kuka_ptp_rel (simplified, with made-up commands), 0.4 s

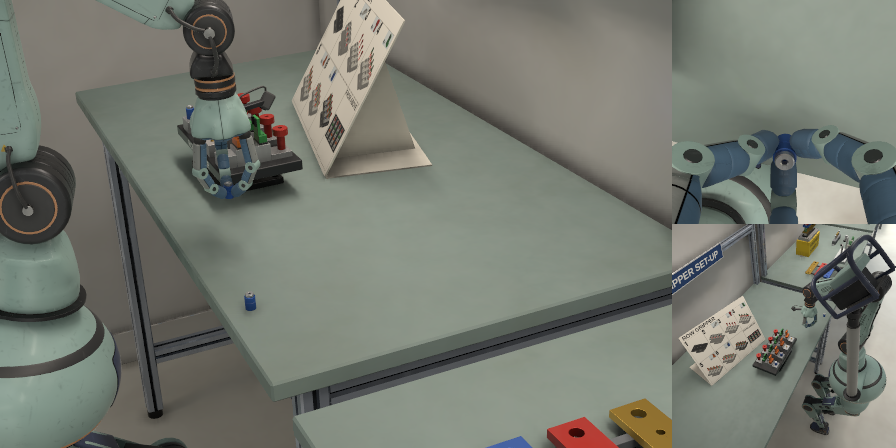R joints 14 -21 133 3 57 87, 241 -57 89, 1 0 -100, -21 -98 0, 9, tips 0 -12 146, 12 6 145, -10 5 145. Torso joints 154. Base. Camera -149 -1494 724, 33 84 -43, 92 -39 -6

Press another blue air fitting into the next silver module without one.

PTP_REL {A1 -12.08, A2 -1.35, A3 -5.85, A4 -1.73, A5 7.54, A6 -14.00}
GRIP(0.0)
